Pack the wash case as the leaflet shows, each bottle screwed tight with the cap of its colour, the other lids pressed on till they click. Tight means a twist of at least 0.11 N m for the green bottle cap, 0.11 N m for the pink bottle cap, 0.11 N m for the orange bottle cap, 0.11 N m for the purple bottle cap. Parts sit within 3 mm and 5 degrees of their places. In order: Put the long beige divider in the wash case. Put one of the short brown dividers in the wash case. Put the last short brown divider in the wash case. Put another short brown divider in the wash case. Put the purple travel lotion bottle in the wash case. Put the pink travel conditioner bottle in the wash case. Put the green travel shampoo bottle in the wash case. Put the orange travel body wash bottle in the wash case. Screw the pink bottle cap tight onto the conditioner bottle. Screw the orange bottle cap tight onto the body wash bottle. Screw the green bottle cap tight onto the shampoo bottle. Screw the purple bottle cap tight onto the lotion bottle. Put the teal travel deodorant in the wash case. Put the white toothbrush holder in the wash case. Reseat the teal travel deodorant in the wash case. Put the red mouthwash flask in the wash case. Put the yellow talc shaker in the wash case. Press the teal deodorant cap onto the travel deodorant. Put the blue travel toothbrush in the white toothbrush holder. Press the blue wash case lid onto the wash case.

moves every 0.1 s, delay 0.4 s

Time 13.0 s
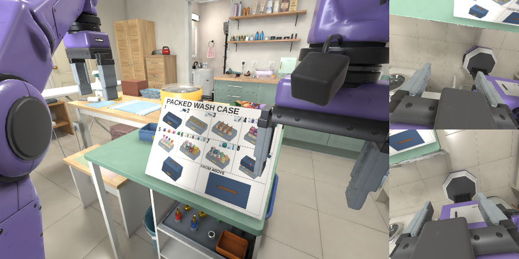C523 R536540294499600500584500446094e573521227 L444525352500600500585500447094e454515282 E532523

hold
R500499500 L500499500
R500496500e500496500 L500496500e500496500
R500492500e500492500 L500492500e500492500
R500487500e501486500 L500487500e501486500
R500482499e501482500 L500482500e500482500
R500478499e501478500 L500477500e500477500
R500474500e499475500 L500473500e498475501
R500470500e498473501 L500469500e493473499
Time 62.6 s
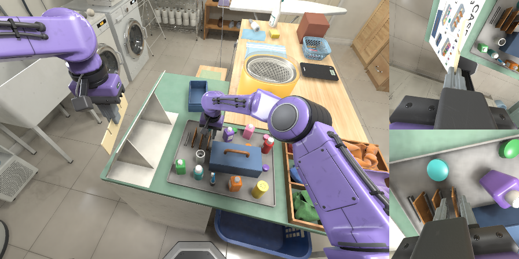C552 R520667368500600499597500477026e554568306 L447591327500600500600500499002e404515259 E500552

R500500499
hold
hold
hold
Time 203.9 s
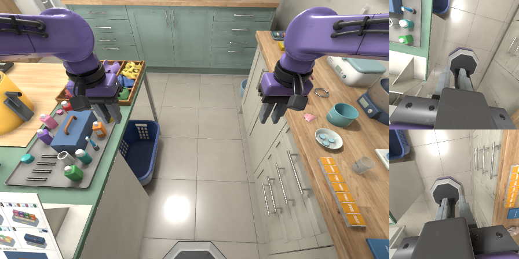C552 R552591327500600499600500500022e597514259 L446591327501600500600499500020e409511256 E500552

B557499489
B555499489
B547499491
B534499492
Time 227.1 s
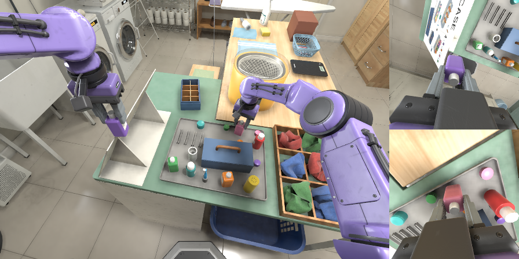C552 R556659378501600500587499450038e570565306 L448591327500600500600500499038e410511256 E500552

R500445497e509467490 L500495501
R500443495500498500500 L500495501
R499444493500496500500 L500495501
R497446488499493500500 L500495501
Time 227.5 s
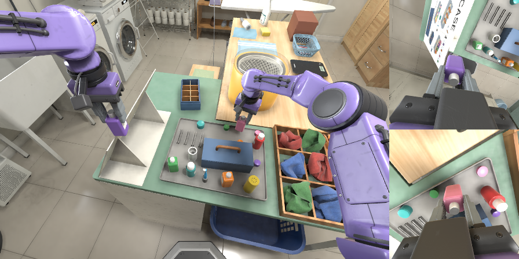C552 R556649378501600500587499450038e571559305 L448590327500600500600500499038e410511256 E500552

R495447482499491500500 L500495501
R493447478499489501500 L500495501
R492446475500489501500 L501495501
R493447474500488500500e513467475 L501495500
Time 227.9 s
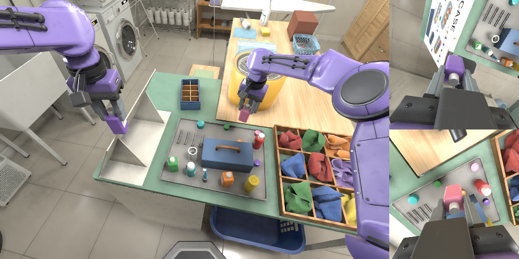C552 R556631377501600500588500453038e574547301 L448589328500600500600500499038e410511256 E500552

R495449473500488500500 L501495501
R496456469499488500500 L500496501
R497463463499489500500 L500496502
R499469456499489500500 L500496501
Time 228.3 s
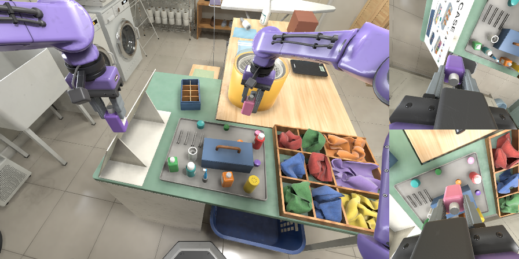C552 R554612370500600501593500464038e577534294 L448587328500600500600500499038e411511256 E500552

R500472451499489500500 L501495501
R501473448499489500500e524480460 L501494501
R501474447499489500500 L501494501
R502476450499490500500 L500495502
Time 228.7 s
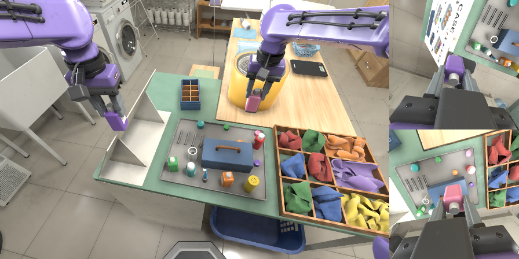C552 R552598359500600501597500477038e582524284 L448586329500600500600500499038e411510256 E500552

R502479454499491500500 L500496502
R501483463499493500500 L500497501
R500487472499494500500e516500481 L500497501
R500492484e513503491
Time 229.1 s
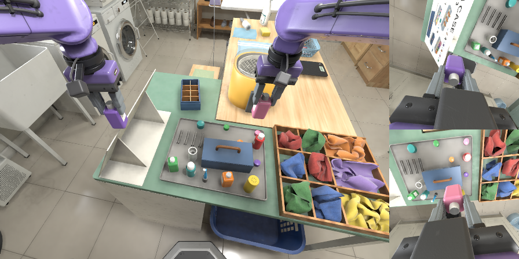C552 R553589341500600501599500490038e590516270 L448584329500600500600500499038e411510256 E500552

hold
hold
hold
hold
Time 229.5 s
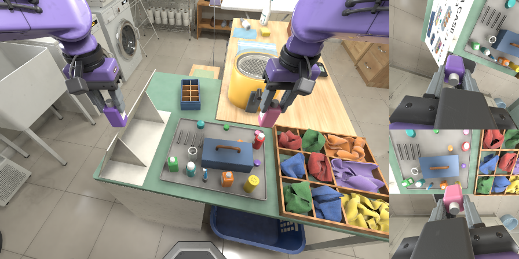C552 R553583329500600501600500498038e596513259 L448583330500600500600500499038e412510256 E500552

hold
hold
hold
hold
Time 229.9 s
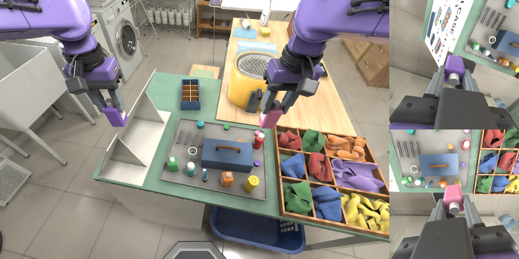C552 R553583328500600500600500499038e598514258 L448583330500600500600500499038e412510256 E500552

hold
B500500502
B500500506
B500500514
B500500522
L499500499 B500500529
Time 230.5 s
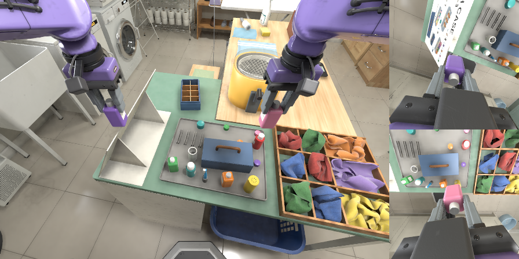C552 R553583328500600500600500499038e598514258 L448583330500600500600500499038e412510256 E500552

B500500535
B500500542
R499500500 B500500549
B500500555
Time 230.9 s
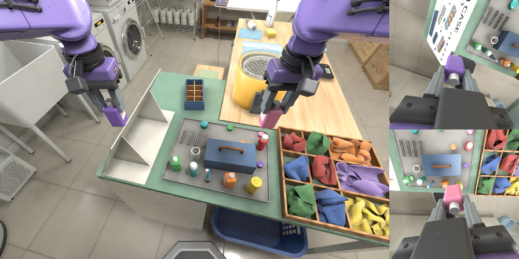C552 R553583328500600500600500499038e597514258 L448583330500600500600500499038e411510256 E500552

B500500560
B500500565
R499499499 L499499499 B500500570
R499499499 L499499499 B500500574
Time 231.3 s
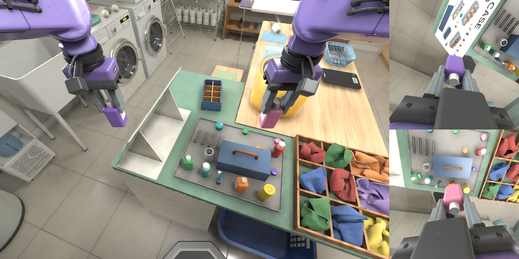C552 R553583328500600500600500499038e598514258 L448583330500600500600500499038e412510256 E500552

B500500577
B500500580
B500500583
B500500585
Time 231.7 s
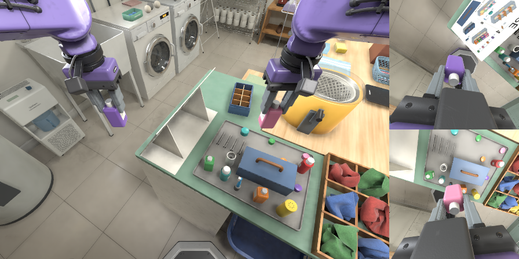C552 R553583328500600500600500499038e598514258 L448583330500600500600500499038e412510256 E500552

B500500586
B500500586
B500500586
B500500586
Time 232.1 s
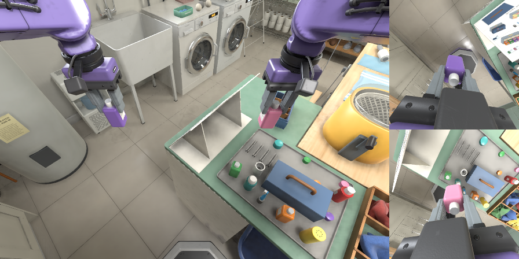C552 R553583328500600500600500499038e597514259 L448583330500600500600500499038e412510256 E500552

B500500584
B500500582
B500500579
B500500576
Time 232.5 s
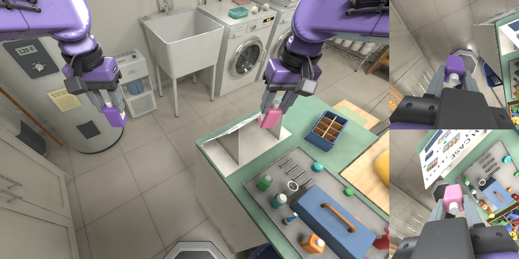C552 R553583328500600500600500499038e598514258 L448583330500600500600500499038e412510256 E500552

B500500572
B500500568
B500500563
B500500558
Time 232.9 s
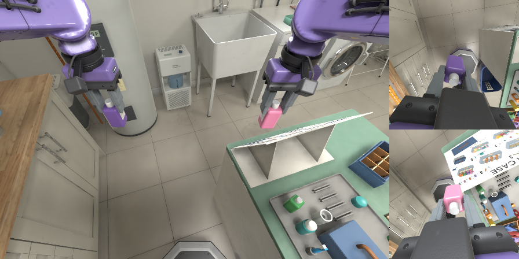C552 R553583328500600500600500499038e598514259 L448583330500600500600500499038e412510256 E500552

B500500552
B500500545
B500500539
B500500532
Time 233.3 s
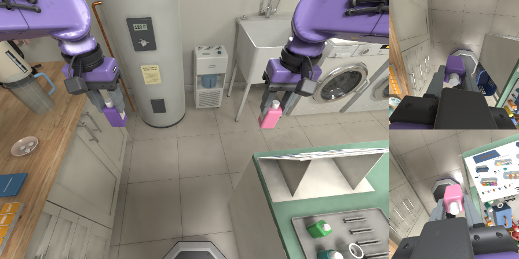C552 R553583328500600500600500499038e598514259 L448583330500600500600500499038e412510256 E500552

L501499500 B500500525
R501499499 B500500518
R502500499 L502500500 B500500511
B501500504
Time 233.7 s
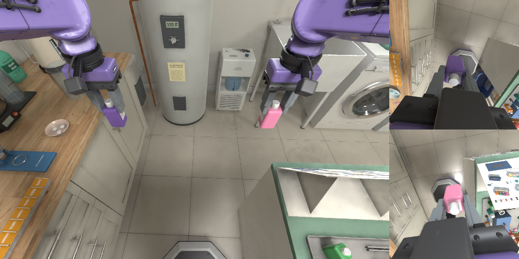C552 R553583328500600500600500499038e598514259 L448583330500600500600500499038e412510256 E500552

B505500500
B512500499
L500500502 B520500499
L500501504499500500500 B528500500
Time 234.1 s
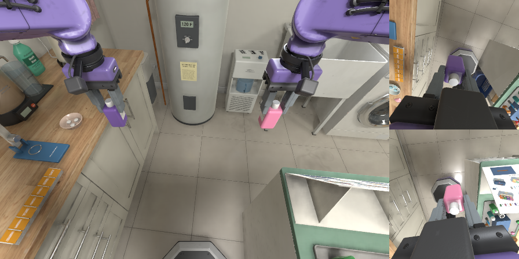C552 R553583328500600500600500499038e598514258 L448583330500600500600500499038e412510256 E500552

L499501504 B535500500
B542500500
L500500501 B548500499
B554500499
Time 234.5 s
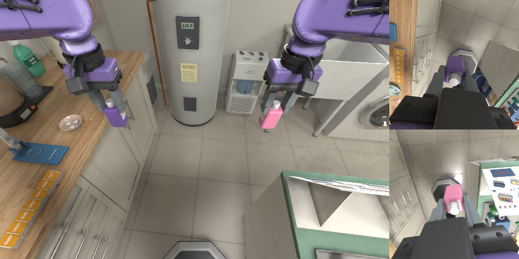C552 R553583329500600500600500499038e598514260 L448583330500600501600500499038e412510257 E500552

B559500500
B564500500
B567500500
B570500499
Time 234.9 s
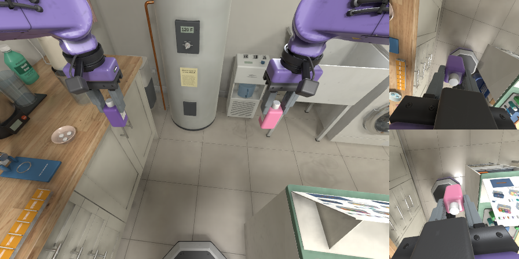C552 R553583328500600500600500499038e598514262 L448583330500600500600500499038e412510260 E500552

B572500500
B573500500
R500499500 B573500500
B573500499
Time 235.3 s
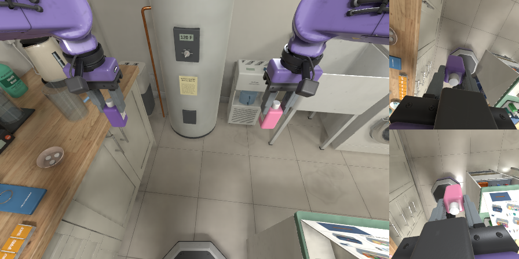C552 R553583328500600500600500499038e598514259 L448583330500600500600500499038e412510257 E500552

B572500499
B569500500
B566500500
B562500500
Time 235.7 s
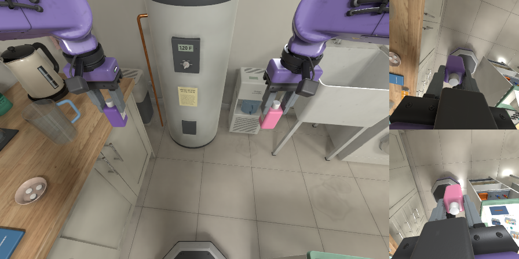C552 R553583328500600500600500499038e598514258 L448583330500600500600500499038e412510256 E500552

B557500499
B552500500
B546500500
B540500500
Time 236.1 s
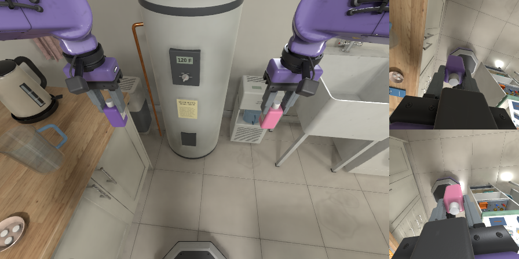C552 R553583328500600500600500499038e598514258 L448583330500600500600500499038e412510256 E500552

B533500500
B525500500
B517500500
B510500500
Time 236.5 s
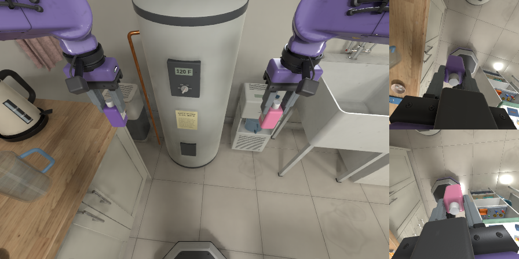C552 R553583328500600500600500499038e598514258 L448583330500600500600500499038e412510256 E500552

B504500499
B503500495
B505500489
B509500482
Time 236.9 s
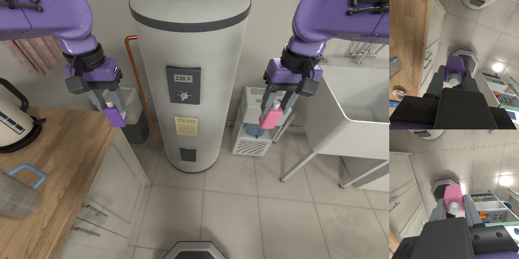C552 R553583328500600500600500499038e598514257 L448583330500600499600500499038e412510255 E500552

B512500475
R502501502 B516499469
L501500501 B519499463
L502499500 B522499458
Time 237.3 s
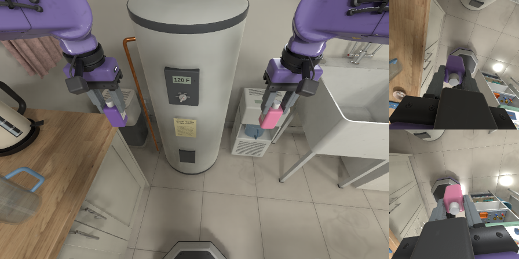C552 R553582328500600500600500499038e598514259 L448583330500600500600500499038e412510257 E500552

B524499453
B527499448
B530498443
L501500501 B532498437
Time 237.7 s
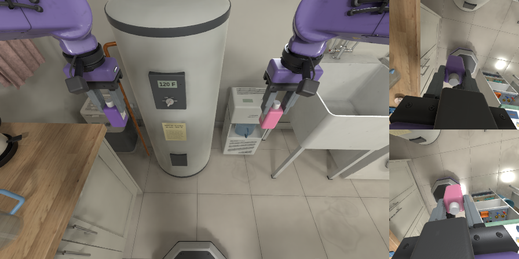C552 R553583328500600500600500499038e598514258 L448583330500600500600500499038e412510256 E500552

B534498433
B536497430
B538497426
R502500499 B540497424
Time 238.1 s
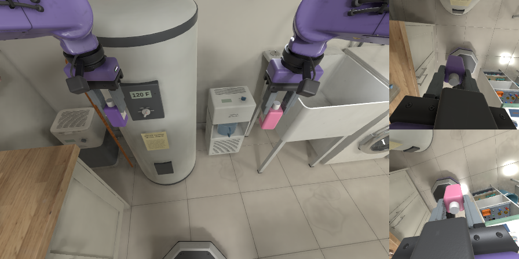C552 R553583328500600500600500499038e598514259 L449583330500600500600500499038e413510257 E500552

B542497422
B543497418
B543496416
L502499500 B544496414
